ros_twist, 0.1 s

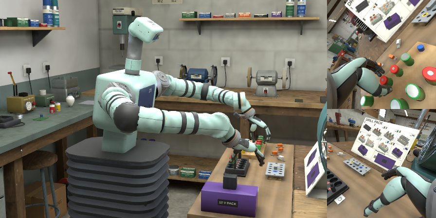R 559 -233 98, -9 50 -86, 99 17 0, 81, tips 13 -10 103, 18 89 104, 3 90 105. L 557 255 46, 0 0 -100, -100 1 0, 35, tips 12 -16 104, 18 -63 105, 4 -64 105. Base. Camera 727 -1658 542, -31 93 -18, 95 31 0

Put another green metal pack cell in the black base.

right_twist: {linear: {x: 0.000, y: 0.000, z: 0.000}, angular: {x: 0.00, y: 0.00, z: 0.00}}
right_gripper: {position: 0.081}
right_thumb: {thumb_x: 0.000, thumb_y: 0.000, thumb_z: 0.000}
right_index: {index_x: 0.000, index_y: 0.000, index_z: 0.000}
right_middle: {middle_x: 0.000, middle_y: 0.000, middle_z: 0.000}
left_twist: {linear: {x: 0.000, y: 0.000, z: 0.000}, angular: {x: 0.00, y: 0.00, z: 0.00}}
left_gripper: {position: 0.031}
left_thumb: {thumb_x: -0.001, thumb_y: -0.016, thumb_z: 0.000}
left_index: {index_x: 0.000, index_y: 0.000, index_z: 0.000}
left_middle: {middle_x: 0.000, middle_y: 0.000, middle_z: 0.000}
cmd_vel: {linear: {x: 0.000, y: 0.000}, angular: {z: 0.00}}
